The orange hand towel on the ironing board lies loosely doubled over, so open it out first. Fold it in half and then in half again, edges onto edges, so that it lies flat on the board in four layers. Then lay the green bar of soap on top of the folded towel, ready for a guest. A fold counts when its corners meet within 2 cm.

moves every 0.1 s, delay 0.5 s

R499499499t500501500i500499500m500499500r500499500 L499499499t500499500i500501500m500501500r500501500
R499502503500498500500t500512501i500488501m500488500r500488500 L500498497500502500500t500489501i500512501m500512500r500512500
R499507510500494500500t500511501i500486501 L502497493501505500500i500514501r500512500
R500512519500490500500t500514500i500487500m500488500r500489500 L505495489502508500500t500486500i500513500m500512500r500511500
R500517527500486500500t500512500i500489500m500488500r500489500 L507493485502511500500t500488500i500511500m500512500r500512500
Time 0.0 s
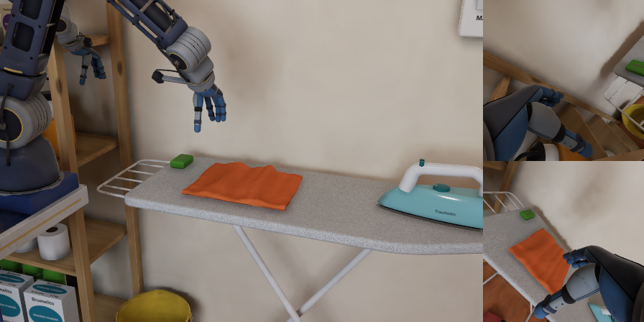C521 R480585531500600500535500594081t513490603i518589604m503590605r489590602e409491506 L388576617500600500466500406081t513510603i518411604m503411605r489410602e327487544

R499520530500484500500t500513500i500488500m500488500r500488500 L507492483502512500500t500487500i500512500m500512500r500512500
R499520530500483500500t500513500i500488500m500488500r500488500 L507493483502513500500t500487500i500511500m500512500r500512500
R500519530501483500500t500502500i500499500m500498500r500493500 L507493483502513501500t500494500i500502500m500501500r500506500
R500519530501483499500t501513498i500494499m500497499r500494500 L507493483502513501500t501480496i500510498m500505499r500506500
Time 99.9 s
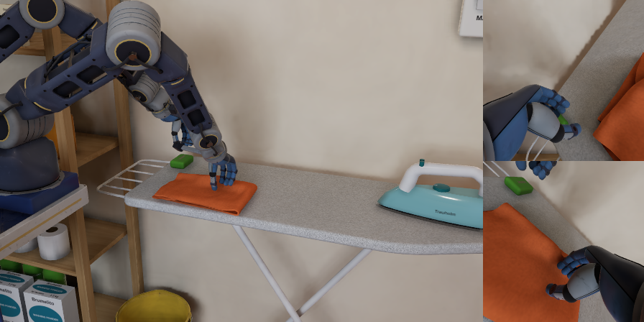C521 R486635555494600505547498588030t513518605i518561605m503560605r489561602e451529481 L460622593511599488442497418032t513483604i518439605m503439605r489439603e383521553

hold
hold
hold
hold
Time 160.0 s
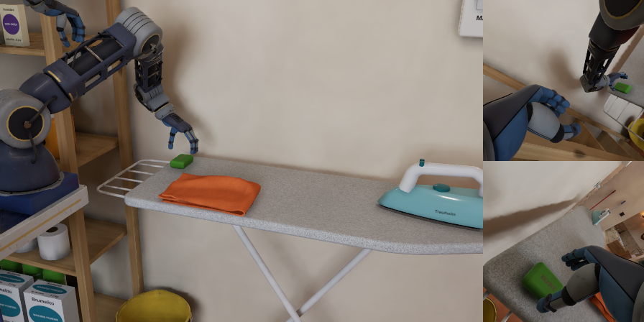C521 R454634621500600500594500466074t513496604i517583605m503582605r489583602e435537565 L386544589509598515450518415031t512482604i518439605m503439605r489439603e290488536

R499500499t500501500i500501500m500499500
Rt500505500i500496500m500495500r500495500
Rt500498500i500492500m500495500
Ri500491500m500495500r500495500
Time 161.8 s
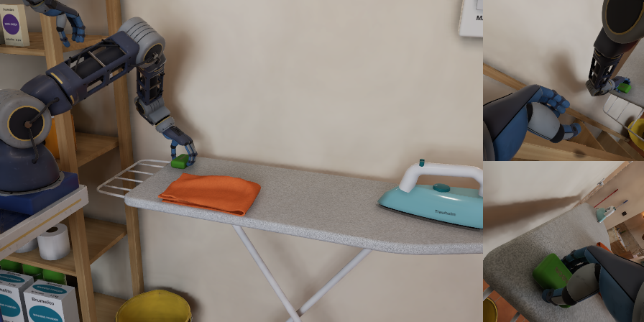C521 R454644621500600500594500466046t513509605i518567605m504567605r489567602e436542567 L386544589509598515450518415031t512482604i518439605m503439605r489439603e290488536

Rt499508500i500495500m500498500
Rt499507500i500496500m500499500
R499498499t499512499i500493499m500498499
R499492499t500519498i500489498m500495499r500498500
R500484499t501525496i500486498m500494499r501497499
R500474498
R501468496t501522497i499488498e500481488
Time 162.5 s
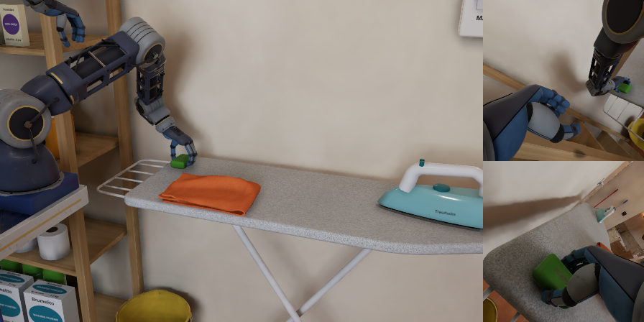C521 R454644621500600500594500466048t513507605i517567605m503567605r489567602e436542567 L386544589509598515450518415031t512482604i518439605m503439605r489439603e290488536

R505471485t501519497i499488498r500498500
R510478473t500516499i500490499m500496500
R514488464t500513499i500492499r500499500
R516495459t500511499i500493499m500497499
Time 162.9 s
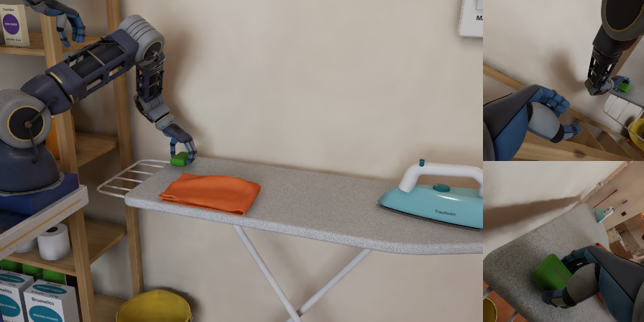C521 R453640621500600500594500466047t512507605i518567605m503567605r489567602e436540566 L386544589509598515450518415031t512482604i518439605m503439605r489439603e290488536

R516498457t500512499
R516499457t500514499i500492499
R516499457t501517499i500491499m501496500r500498500e507488471
R517498456t501518498i500490499e507489471
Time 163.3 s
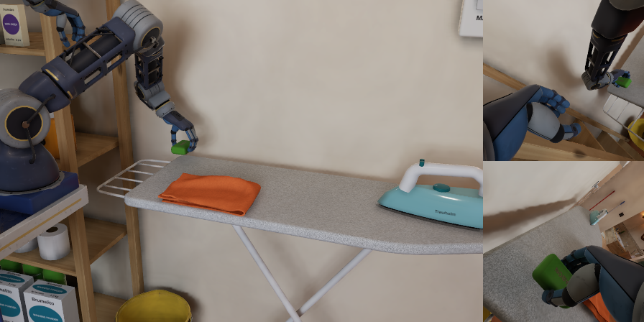C521 R456629614500600500594500466047t513507604i517567605m503567605r490567602e436530558 L386544589509598515450518415031t512482604i518439605m503439605r489439603e290488536

R517498456t501518498m500495499e504488472
R516499457e502489473
R516499457t501516499e501490473
R516499457e501491474
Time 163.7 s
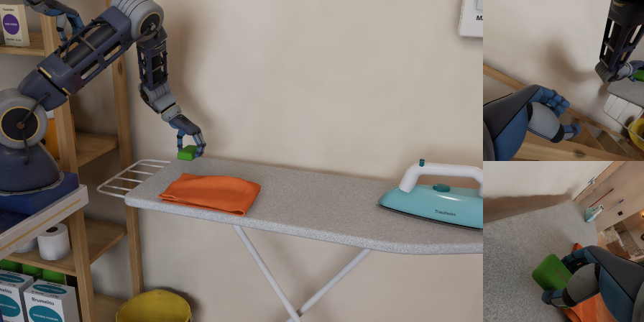C521 R463628596500600500594500466048t513507604i517567605m503567605r490567602e439522546 L386544589509598515450518415031t512482604i518439605m503439605r489439603e290488535

R515502460e502495477
R513506466e505500481
R508511478t500519497
R503516489t501520497i499489498r500498500
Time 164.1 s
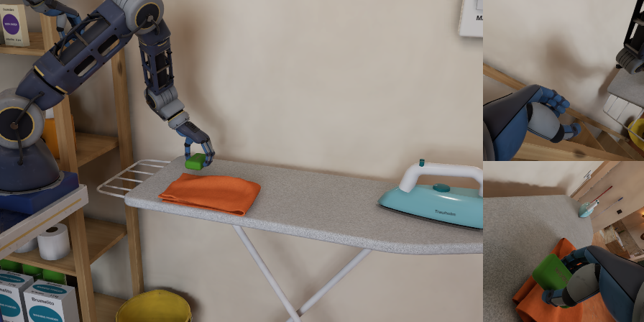C521 R471628577500600500594500466047t513507605i518567605m504567605r490567602e441517533 L386544589509598515450518415031t512482604i518439605m503439605r489439603e290488535

R500516496
R500513499t500518498
R499509500t500515498i500491499
R499505499t500513499i500492499m501496499
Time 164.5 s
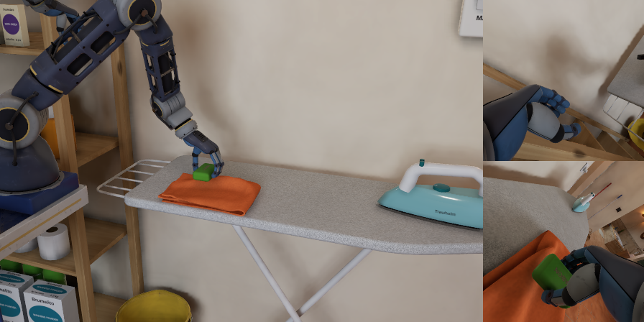C521 R478629560500600500594500466047t513507605i518567605m503567605r489567602e443515523 L386544589509598515450518415031t512482604i518439605m503439605r489439603e290488536

Rt500512499
Rt500513499
Rt500515499i500491499
Rt500516498
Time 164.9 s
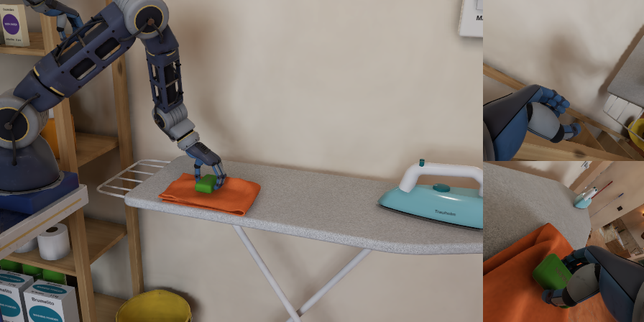C521 R479636558500600500594500466047t513508604i517567605m503567605r489567602e447520523 L386544589509598515450518415031t512482604i518439605m503439605r489439603e290488535

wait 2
Rt500508500i500495500m500498500r500499500
Rt500500501i500499500m500499500r500499500
Rt500498500i500502500m500502500r500502500
Rt500496500i500504500m500504500r500505500
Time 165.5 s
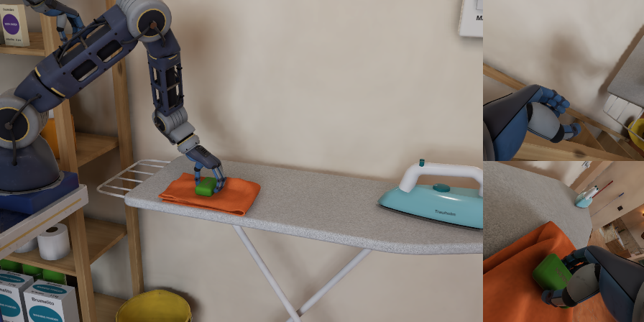C521 R479638558500600500594500466047t513507604i517567605m504567605r489567602e448521524 L386544589509598515450518415031t512482604i518439605m503439605r489439603e290488536

Rt500491500i500513500m500512500r500513500
Rt500492500
Rt500497500i500507500
hold
hold
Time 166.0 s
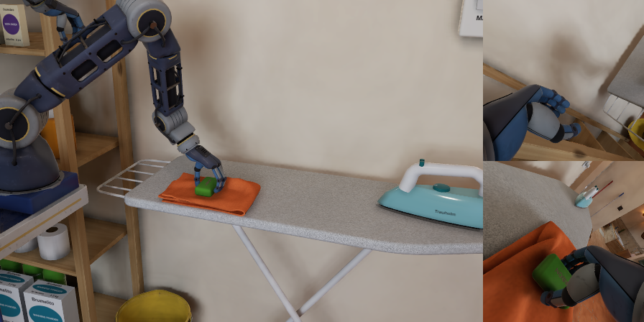C521 R479638558500600500594500466051t513505605i517568605m504568605r489568602e448521524 L386544589509598515450518415031t512482604i518439605m503439605r489439603e290488535

hold
R500496499
R500490499
R499482499
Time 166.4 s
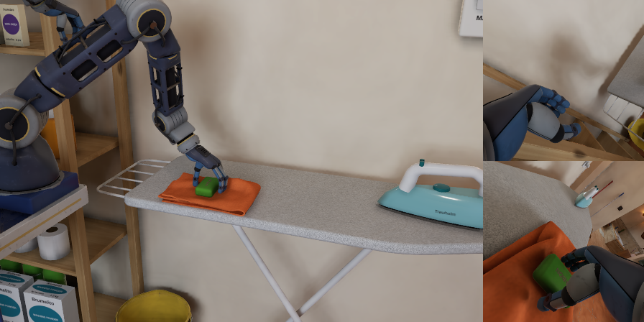C521 R479638558500600500594500466069t513498605i518580606m504579605r489580603e448521524 L386544589509598515450518415031t512482604i518439605m503439605r489439603e290488535

R499474499500499500500e485482492
R497469498500496499500e481477489
R494467495500492498500e476474488
R493469493500488497500e474474487
R492474492499486497500e475477486
R491478492499485497500
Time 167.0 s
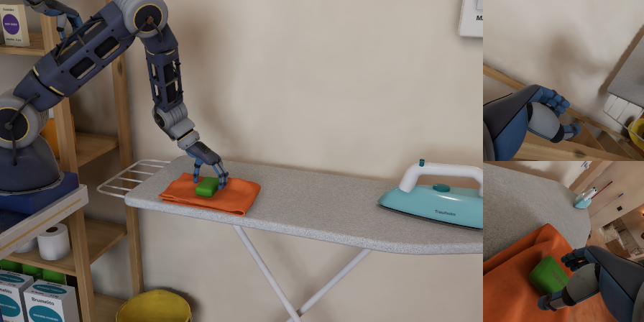C521 R479634558500600500594500466068t513499605i518580606m504579605r489580603e445518523 L386544589509598515450518415031t512482604i518439605m503439605r489439603e290488535

R491479491500485497500
R491480491500486497500
R491481492500486497500
R493484493500488498500
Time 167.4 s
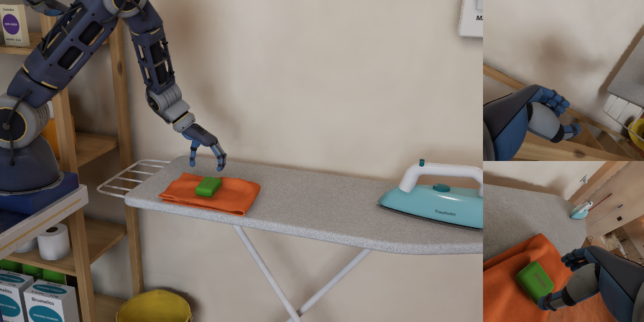C521 R478620556503600500597497477068t513499605i518580606m504579605r489580603e435506517 L386544589509598515450518415031t512482604i518439605m503439605r489439603e290488536

R495489494500492499500
R497493496500496499500
hold
hold
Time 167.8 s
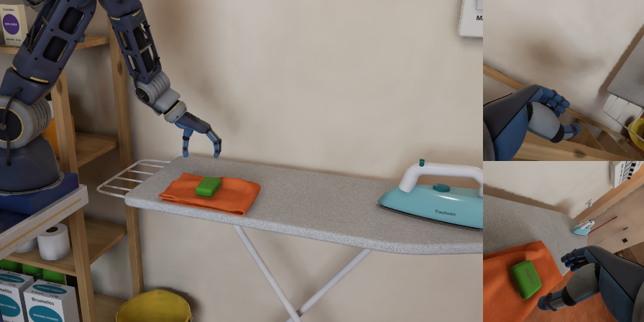C521 R474611553508600500600492500068t513499605i518580606m504579605r489580603e424498512 L386544589509598515450518415031t512482604i518439605m503439605r489439603e291488536

hold
hold
hold
hold
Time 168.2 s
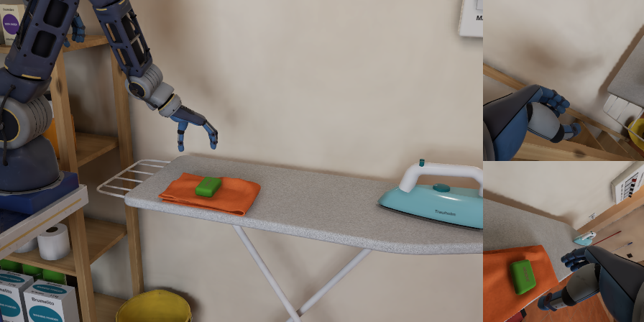C521 R472606550510599501599490513068t513499605i518580606m504579605r489580603e416494509 L386544589509598515450518415031t512482604i518439605m503439605r489439603e291488536

hold
hold
hold
hold
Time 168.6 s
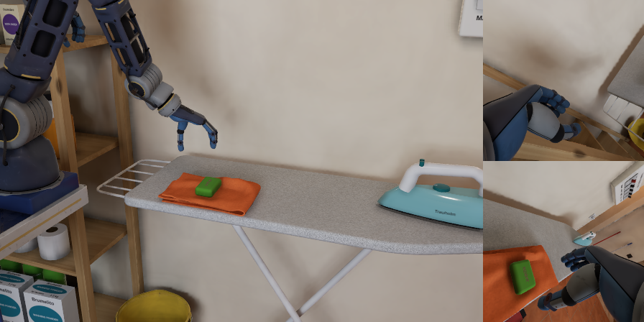C521 R472606550510599501599490513068t513499605i518580606m504579605r489580603e416494509 L386544589509598515450518415031t512482604i518439605m503439605r489439603e290488536

hold
hold
hold
hold
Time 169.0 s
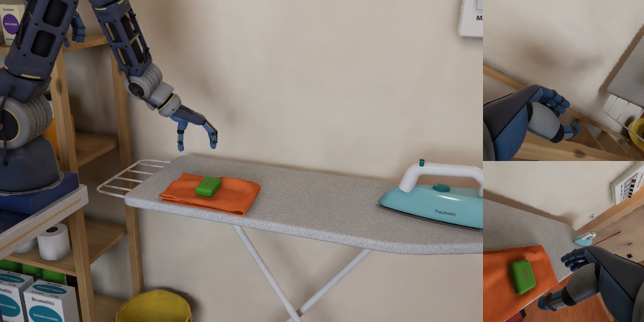C521 R472606550510599501599490513068t513499605i518580606m504579605r489580603e416494509 L386544589509598515450518415031t512482604i518439605m503439605r489439603e290488536

done
